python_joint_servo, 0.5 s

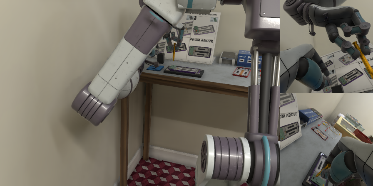R joints 117 -19 -110 60 -80 115 -7, 631 252 938, -4 -7 -100, -12 -99 8, 0, tips 24 46 153, 26 69 155, 9 56 79. L joints 15 34 1 108 23 10 24, 706 348 906, 88 -31 -36, -41 -10 -91, 0, tips 22 -45 154, 25 -71 155, 9 -54 93. Torso joints 462. Base. Camera -817 214 1254, 92 13 -37, 15 -99 3
right.servo_j([2.045, -0.338, -1.917, 1.049, -1.400, 2.005, -0.114])
right.gripper.move(0.000)
right.move_thumb(0.024, 0.046, 0.153)
right.move_index(0.026, 0.069, 0.155)
right.move_middle(0.009, 0.056, 0.079)
left.servo_j([0.255, 0.590, 0.012, 1.885, 0.407, 0.178, 0.411])
left.gripper.move(0.000)
left.move_thumb(0.022, -0.045, 0.154)
left.move_index(0.025, -0.071, 0.155)
left.move_middle(0.009, -0.054, 0.093)
torso.move(0.462)
base.move(0.000, 0.000, 0.000)

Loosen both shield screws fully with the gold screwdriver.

right.servo_j([2.023, -0.293, -1.862, 1.191, -1.618, 2.011, -0.302])
right.move_thumb(0.026, 0.064, 0.147)
right.move_index(0.027, 0.051, 0.148)
left.servo_j([0.256, 0.591, 0.013, 1.885, 0.408, 0.177, 0.412])
left.gripper.move(0.001)
left.move_index(0.024, -0.071, 0.156)
left.move_middle(0.009, -0.055, 0.093)
